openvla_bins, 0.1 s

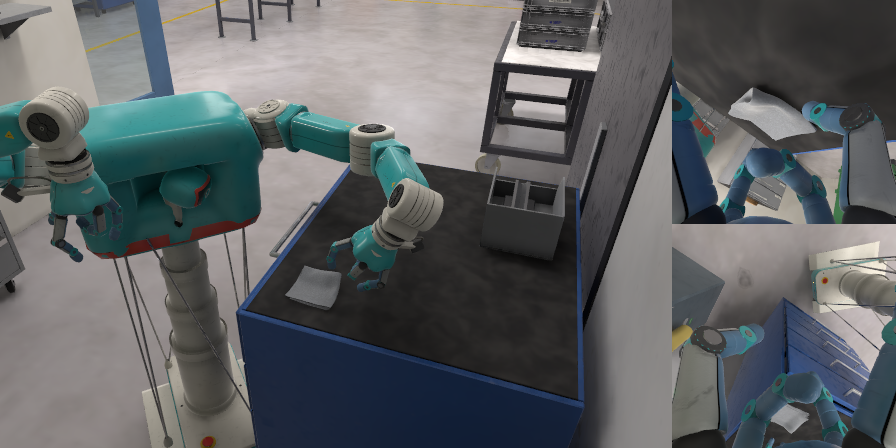R -384 33 833, 0 83 55, 51 -47 72, 52, tips 0 -31 123, 97 0 107, 0 34 123, 17 0 79. L 25 97 972, -47 60 65, 79 61 2, 52, tips 0 30 123, 100 0 105, 0 -36 123, 18 0 80. Camera 673, 0 -83 -55

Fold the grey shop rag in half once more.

128 128 128 128 128 128 106 128 128 128 128 128 128 128 128 128 128 128 128 132 116 124 123 136 116 106 128 128 128 128 128 128 128 128 128 128 128 128
